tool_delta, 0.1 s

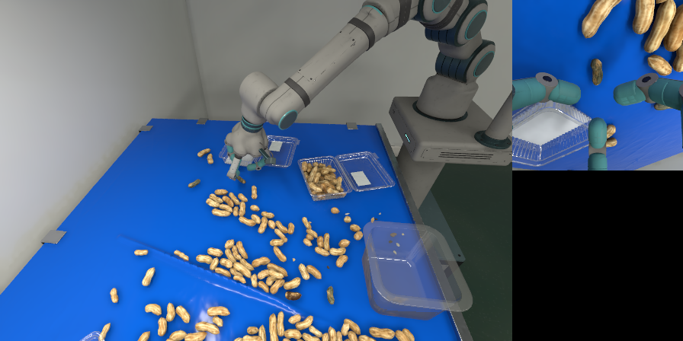R -78 536 610, -26 96 12, -96 -25 -15, 40, tips 0 -30 161, 25 15 161, -26 15 161. Camera 1384, -3 67 75, 100 5 0

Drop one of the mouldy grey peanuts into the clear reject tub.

R501498509500500500501t500500500i500500500m500500500
